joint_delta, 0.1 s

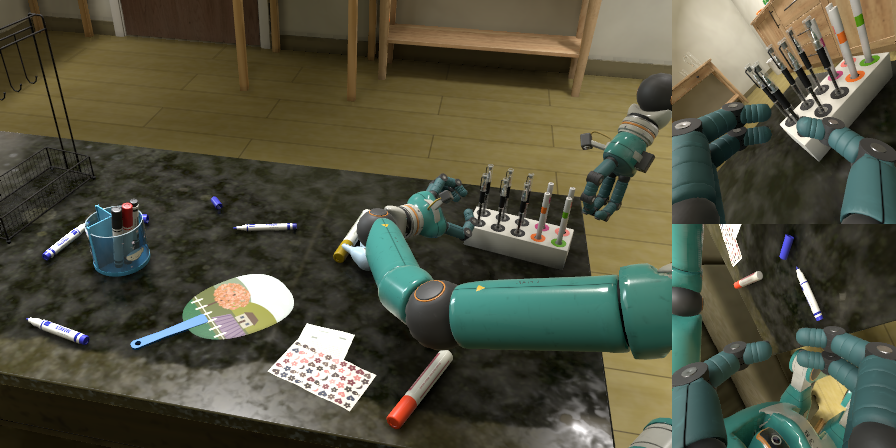R joints 99 71 -41 129 102 -62 162, 451 -19 644, -6 70 -71, 7 -71 -70, 21, tips 0 -19 129, 12 19 130, -12 19 130. L joints 97 51 -54 61 -26 60 137, 679 20 564, -1 -99 -15, -80 10 -59, 22, tips 0 20 130, 12 -19 131, -12 -19 130. Torso joints 105. Base. Camera -35 905 1277, 65 -51 -57, -62 -79 0

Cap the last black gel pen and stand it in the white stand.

R500500500500500500500499t500500500i500499500m500500500 L510529516537426497345499t500499500i500500500m500500500 B500500500
